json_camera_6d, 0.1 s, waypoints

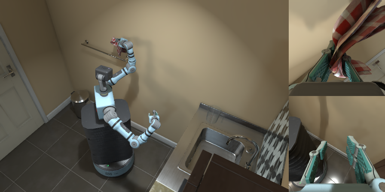R 74 164 1934, -6 -26 96, 100 -3 5, 47. L -260 -535 2114, -53 -39 76, -37 91 21, 6. Camera 2523, 0 -70 -71
{"right": {"position": [0.074, 0.164, 1.934], "rotation": [-0.012, -0.966, -0.257, 0.998, -0.027, 0.055], "gripper": 0.047}, "left": {"position": [-0.260, -0.535, 2.114], "rotation": [0.766, 0.167, 0.620, -0.365, 0.908, 0.207], "gripper": 0.006}}

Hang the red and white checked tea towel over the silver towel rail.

{"right": {"position": [0.074, 0.164, 1.934], "rotation": [-0.008, -0.967, -0.254, 0.998, -0.023, 0.054], "gripper": 0.047}, "left": {"position": [-0.310, -0.542, 2.142], "rotation": [0.657, 0.151, 0.738, -0.351, 0.928, 0.123], "gripper": 0.005}}
